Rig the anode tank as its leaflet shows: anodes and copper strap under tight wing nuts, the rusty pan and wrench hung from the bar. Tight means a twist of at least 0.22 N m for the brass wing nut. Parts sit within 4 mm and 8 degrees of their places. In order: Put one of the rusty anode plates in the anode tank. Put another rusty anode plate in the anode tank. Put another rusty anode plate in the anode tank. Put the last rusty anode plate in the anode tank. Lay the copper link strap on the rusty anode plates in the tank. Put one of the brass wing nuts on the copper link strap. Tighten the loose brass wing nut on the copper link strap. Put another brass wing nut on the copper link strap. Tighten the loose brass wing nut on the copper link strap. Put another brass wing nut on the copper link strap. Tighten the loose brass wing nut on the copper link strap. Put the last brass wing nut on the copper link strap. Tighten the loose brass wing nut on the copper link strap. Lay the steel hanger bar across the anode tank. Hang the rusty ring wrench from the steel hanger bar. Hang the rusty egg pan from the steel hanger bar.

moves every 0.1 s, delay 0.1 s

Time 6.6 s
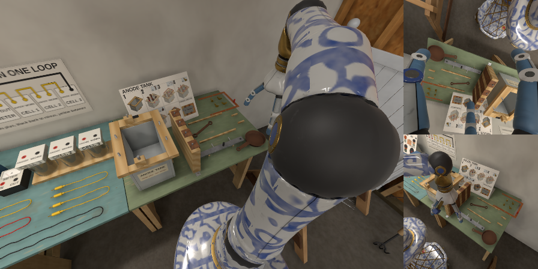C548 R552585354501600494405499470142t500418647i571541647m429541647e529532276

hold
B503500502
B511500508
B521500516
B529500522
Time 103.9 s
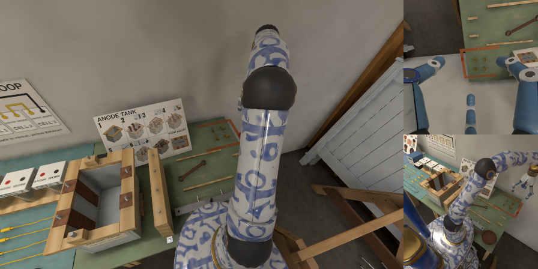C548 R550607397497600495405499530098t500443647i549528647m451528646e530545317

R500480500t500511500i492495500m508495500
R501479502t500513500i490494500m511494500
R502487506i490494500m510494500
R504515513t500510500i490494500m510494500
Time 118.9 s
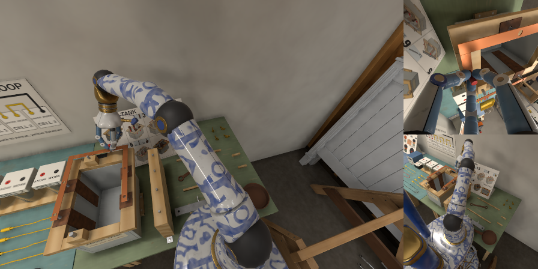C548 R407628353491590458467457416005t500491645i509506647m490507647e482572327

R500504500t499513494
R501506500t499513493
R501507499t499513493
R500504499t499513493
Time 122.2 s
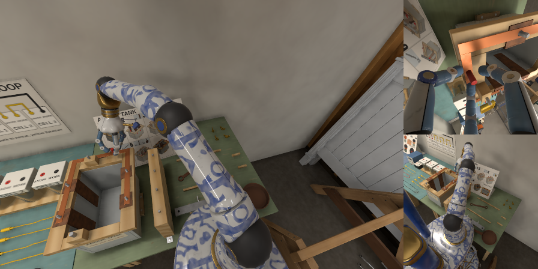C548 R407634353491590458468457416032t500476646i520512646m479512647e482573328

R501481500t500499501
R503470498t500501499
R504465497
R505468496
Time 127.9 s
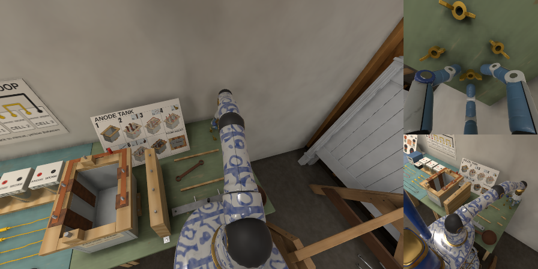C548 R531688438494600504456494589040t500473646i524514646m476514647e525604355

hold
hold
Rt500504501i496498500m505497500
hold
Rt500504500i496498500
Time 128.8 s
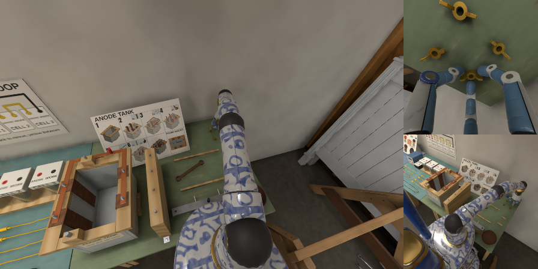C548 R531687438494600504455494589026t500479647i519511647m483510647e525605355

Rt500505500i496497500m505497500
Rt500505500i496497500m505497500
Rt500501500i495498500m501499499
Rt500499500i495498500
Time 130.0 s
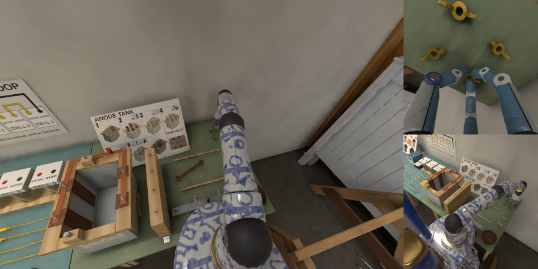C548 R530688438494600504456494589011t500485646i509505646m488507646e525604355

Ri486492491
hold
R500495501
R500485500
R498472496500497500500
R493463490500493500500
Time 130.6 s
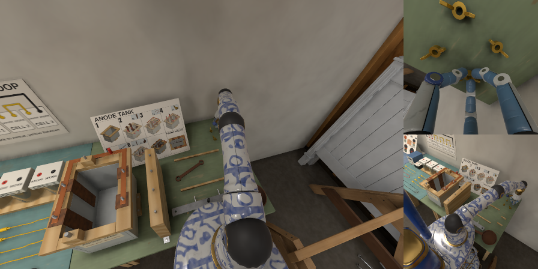C548 R530684437494600504455493589011t500485646i509505646m488507646e525599353

R485461480500485500500
R476465465499474499500e484440477
R469470455499466499500
R465471452499464499500
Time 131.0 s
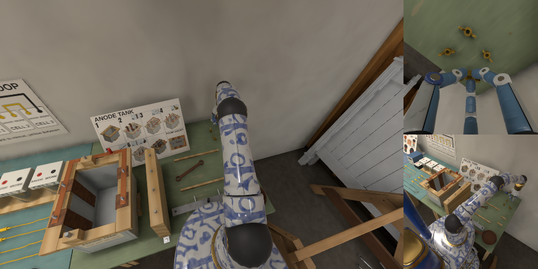C548 R524670429493600503437493577011t500485646i509505646m488507646e521581347

R465471452498463499500
R465470452498463499500
R463469452498462499500
R461469453498462499500
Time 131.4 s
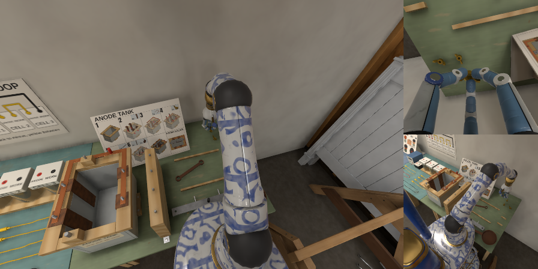C548 R506656407494600499404495527011t500485646i509505646m488507646e517555329

R459471452498461499500
R459473451498460499500
R458474451498459499500
R457475453498459499500
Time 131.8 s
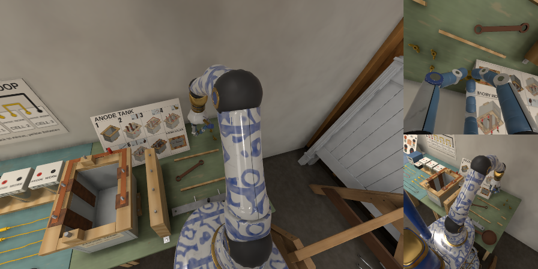C548 R488644386498600496404497471011t500485646i509505646m488507646e516544314

R456476455499458499500
R454478456499457500500
R453480456499456499500i487492492m516489490
R451482458499456499500
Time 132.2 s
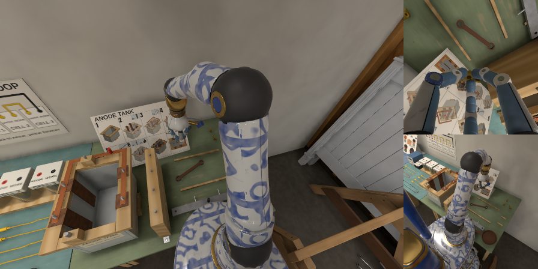C548 R469635365502600496439498420010t500485646i509505646m488507646e514539304

R449483459499455499500
R448484460500454500500
R447486462500453500500
R446488463500454500500
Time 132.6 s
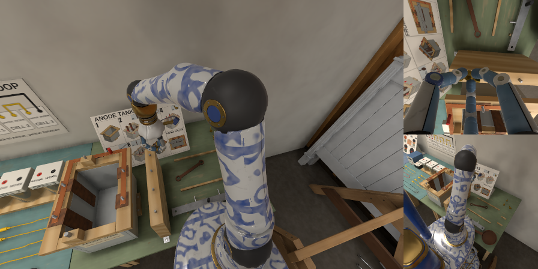C548 R447627346506600499502499400010t500485646i509504646m488507646e509539301

R449491466500457500500
R455492470500462501500
R466497477500471501500
R479504485500481501500t500513493i488493492m515488490
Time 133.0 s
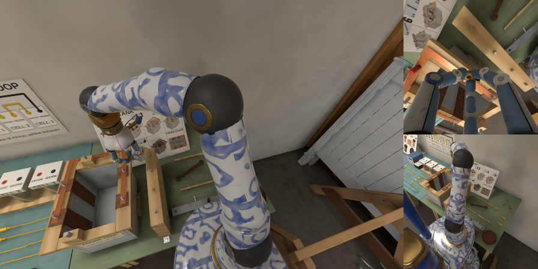C548 R430624333506600503554499416010t500485646i509504646m488507646e503542303

R490511492500490501500
R497517497
R500515499500499500500
R500508500
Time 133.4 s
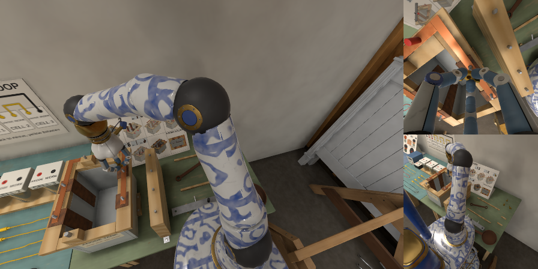C548 R424629328505600504569499428010t500485646i509504646m488507646e499545306

hold
hold
hold
R501500499
R502501498
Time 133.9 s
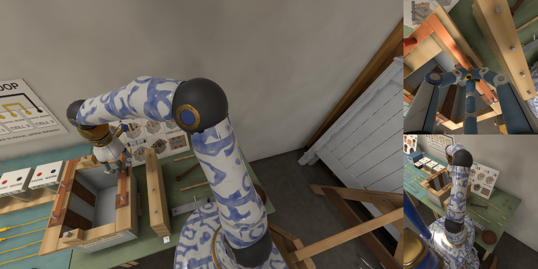C548 R424630328505600504569499428010t500485646i509504645m488507646e499545306

R501501498i489493494
R501501499
R500503500
R500504500
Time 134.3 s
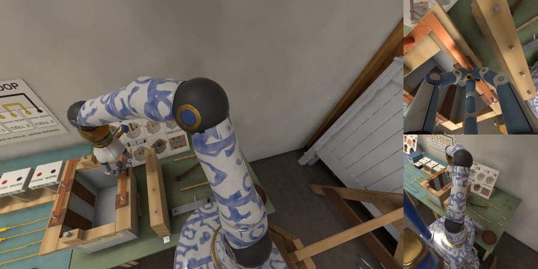C548 R425631328505600504569499428011t500485646i509505646m488507646e499544306

R500503500
hold
hold
R500502500
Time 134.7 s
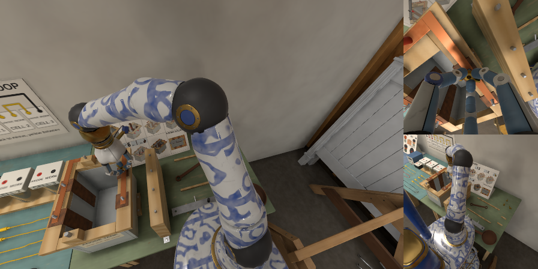C548 R424632328505600504569499428011t500485646i509505646m488507646e499545306

R500505500i488493493m515487490
R500506500
R500504500
hold
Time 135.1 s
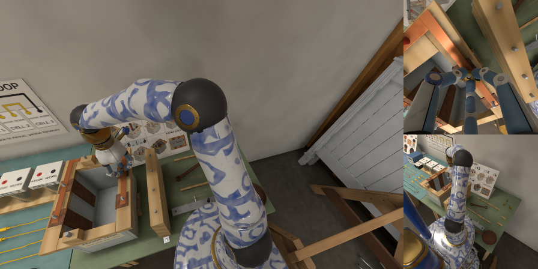C548 R424634328505600504569499428010t500485646i509505646m488507646e498545307

hold
R500501500500512500500t500511494i491494495m513488491
R500501500500526500500t500510495i493495496m511489492
R500501500500541500500t500509496i494497497m510490493
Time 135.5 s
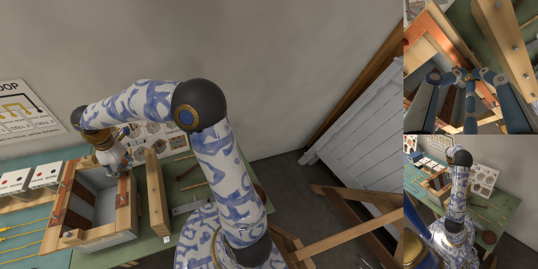C548 R424634328505600503560499420011t500484646i510504646m488507646e498545306

R500501500500552500500m509490494e494496488
R500501501500558500500
R501501502500559500500t500510495i493497496m509489493
R501501502500560500500
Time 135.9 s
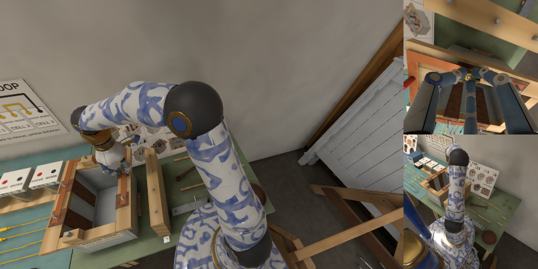C548 R423634329506600498490499401011t500485646i510505646m488508646e496544301

R501501502500560500500
R501500502500560500500i492495496m511488493
R501500503500559500500
R501500502500559499500m511487492
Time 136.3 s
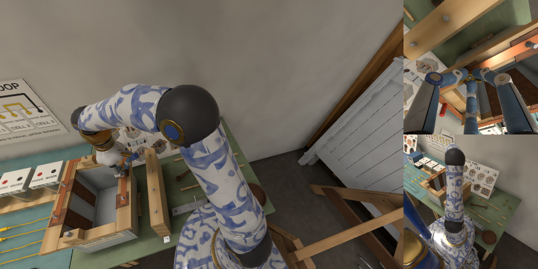C548 R423634330502600495417499444011t500486645i510506646m488509646e494543298

R502500502500560499500i490495495
R502500502500560500500t501509496m510486493
R503500502500560500500
R503500502500560500500
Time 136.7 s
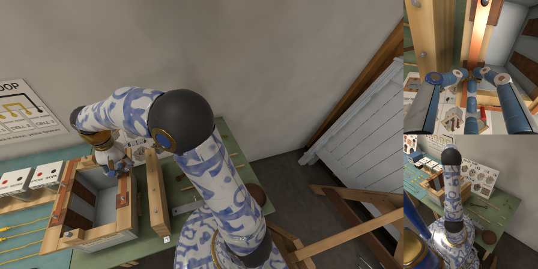C548 R424634331497600495404498526011t500486645i511506647m489509646e492543294

R502500502500559500500
R503501501500559500500t501508496i490497495m507486493
R503501501500560499500t501507497i490498496m506487494
R503501501500560499500t501507497i491499496m505488495
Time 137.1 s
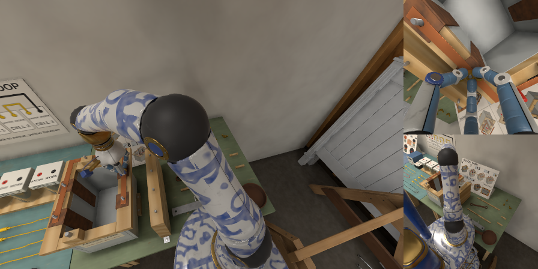C548 R426634331493600499458498591011t500486646i512505647m490509646e490543291

R503501501500559500500t501506497
R502501500500559500500t501506497m505489496
R502501500500560500500t501506497i491500497m504490496e493501489
R502501500500560500500t501508497i490499496m506489495
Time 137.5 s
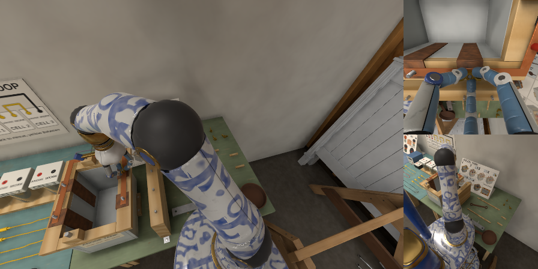C548 R426635330495600504542499591012t500484646i512504646m489507646e487543287

R501501500500559500500t501509496i489499496m507489494
R501501500500559500500t501509496
R500501499500560500500t501509496i491499496
R500501499500560500500t501508496i493499496
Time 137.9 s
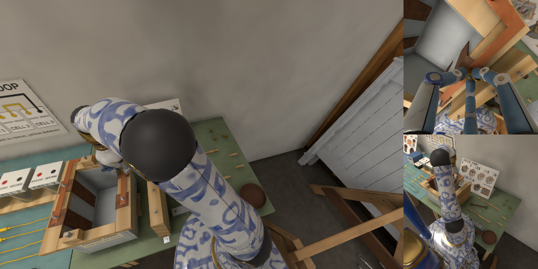C548 R426635328499600506596499527011t500484646i510505646m487507646e485544284

R499501499500555500500t501508497i493499497m508490495
R499500500500535500500t501507497i493498497
R499500500500514500500t501508496i491497496m509489493
Rt501508496i492497496m509489493
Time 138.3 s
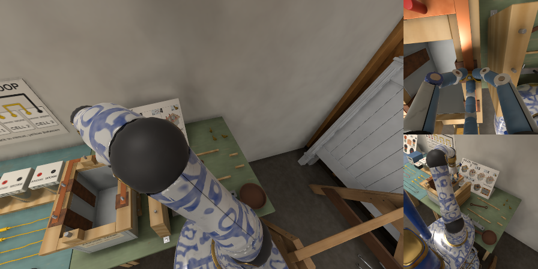C548 R425635328503600506594499465012t500485646i510506646m487507647e483545282

Rt501507497i493497497m508490494
Rt501505498i495498498m506493496
R499500500500499500500t500502499i498499499m502497499
R499500500500497500500t500499500i501500500m499500500
R499500500500490500500i501501500m499500500
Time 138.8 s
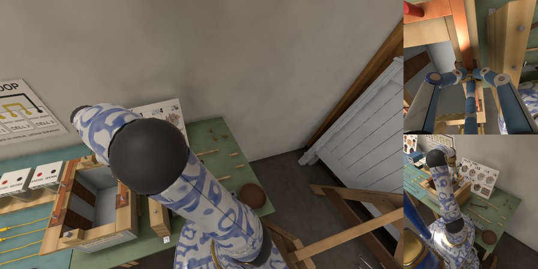C548 R425635328503600506594499465013t500485646i510507647m486509647e483545282

R499500500500481500500t500498500i502501500m499500500
R499501499500465500500t500497500i502501500m498500500
R500500499500450500500t500493501i506503500m495502500
R500500499500442500500t500485501i512507500m489506500
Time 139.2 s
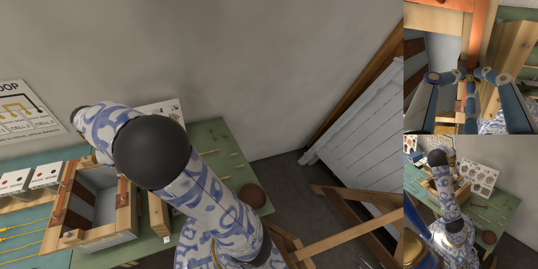C548 R426635328500600507599499513019t500482646i513508647m484509647e485544284

R500500499500441500500t500482501i513507500
R500500500500441500500t500484500
R500500501499440500500t500496500
R500500500499440500500t500504500
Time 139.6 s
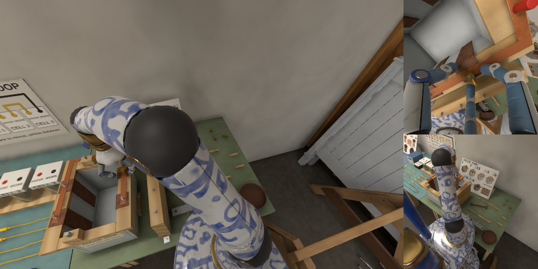C548 R426635329496600505563499578047t500464647i525514647m474515647e486544287

R501500500500441500500t500506500
R501499500500441500500t500504500
R500500500500441500500
R500500501500441500500
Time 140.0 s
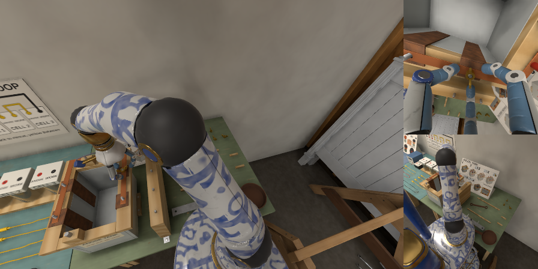C548 R426635331494600500480499598045t500470647i526515647m474515647e489543290

R500500500500441500500
R500500500500441500500
R500500500500441499500e502501505
R500500500500441499500
